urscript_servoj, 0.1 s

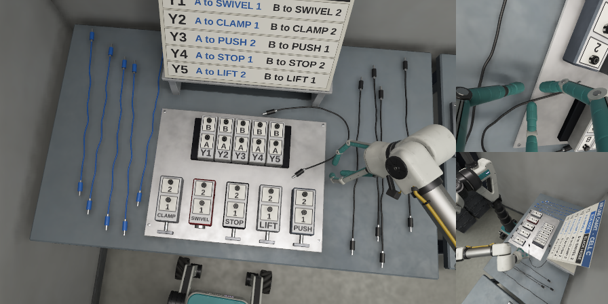R joints 64 59 -69 101 94 -77 -45, 559 -259 48, -3 38 -93, 14 92 37, 25, tips 0 -19 200, 16 9 200, -16 9 200. Torso joints 374. Base. Camera 304 -14 1083, 24 4 -97, 16 -99 -1
servoj([1.1150, 1.0338, -1.2008, 1.7701, 1.6412, -1.3485, -0.7834])
rq_move(219)
set_thumb([0.000, -0.019, 0.200])
set_index([0.016, 0.009, 0.200])
set_middle([-0.016, 0.009, 0.200])
set_torso([0.374])
set_base([0.000, 0.000, 0.0000])

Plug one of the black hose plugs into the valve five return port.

servoj([1.1487, 0.9263, -1.1919, 1.5870, 1.7799, -1.4853, -0.8156])
set_base([0.000, 0.000, -0.0001])
